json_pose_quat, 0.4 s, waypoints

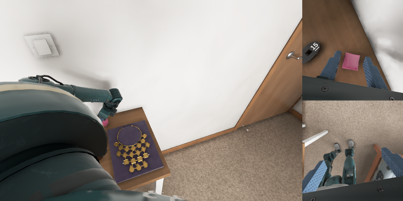R 373 -242 463, 0 0 -100, 0 -100 0, 110. L 312 619 55, -22 45 -87, 90 44 0, 45. Base. Head 42 42. Camera 91 56 671, 55 50 -67, 67 -74 0
{"right": {"position": [0.373, -0.242, 0.463], "rotation": [0.000, -1.000, 0.000, 0.000], "gripper": 0.110}, "left": {"position": [0.312, 0.619, 0.055], "rotation": [0.221, -0.510, -0.820, -0.136], "gripper": 0.045}, "base": [0.000, 0.000, 0.000], "head": [0.733, 0.733]}

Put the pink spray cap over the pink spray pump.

{"left": {"position": [0.311, 0.618, 0.034], "rotation": [0.221, -0.511, -0.820, -0.137]}, "head": [0.732, 0.733]}
